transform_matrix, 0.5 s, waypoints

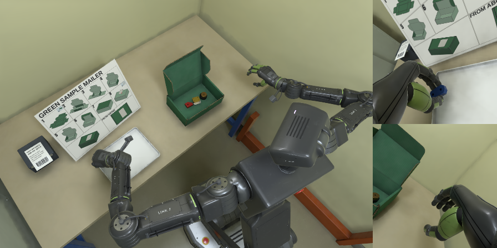R 475 -285 189, 51 11 -85, 83 19 52, 45, tips 15 17 125, 21 77 125, 4 77 125, -13 77 121, -27 80 110. L 447 518 58, 3 3 -100, -77 -63 -4, 17, tips 15 -28 124, 24 -60 125, 6 -60 126, -10 -41 57, -21 -41 52. Base. Camera -32 475 1280, 35 -28 -89, -48 -87 8
right matrix: -0.220 0.831 0.510 0.475 0.976 0.190 0.111 -0.285 -0.004 0.522 -0.853 0.189; gripper: 0.045; thumb: 0.015 0.017 0.125; index: 0.021 0.077 0.125; middle: 0.004 0.077 0.125; ring: -0.013 0.077 0.121; little: -0.027 0.080 0.110
left matrix: 0.635 -0.772 0.027 0.447 -0.773 -0.634 0.032 0.518 -0.008 -0.042 -0.999 0.058; gripper: 0.017; thumb: 0.015 -0.028 0.124; index: 0.024 -0.060 0.125; middle: 0.006 -0.060 0.126; ring: -0.010 -0.041 0.057; little: -0.021 -0.041 0.052
base: 0.000 0.000 0.000

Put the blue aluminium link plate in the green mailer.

right matrix: -0.220 0.832 0.510 0.474 0.976 0.190 0.111 -0.285 -0.004 0.522 -0.853 0.189; gripper: 0.046; middle: 0.004 0.076 0.126
left matrix: 0.634 -0.773 0.026 0.447 -0.773 -0.633 0.032 0.518 -0.008 -0.040 -0.999 0.073; gripper: 0.002; thumb: 0.016 -0.047 0.119; index: 0.022 -0.052 0.122; middle: 0.006 -0.051 0.122; ring: -0.010 -0.044 0.056; little: -0.021 -0.041 0.051
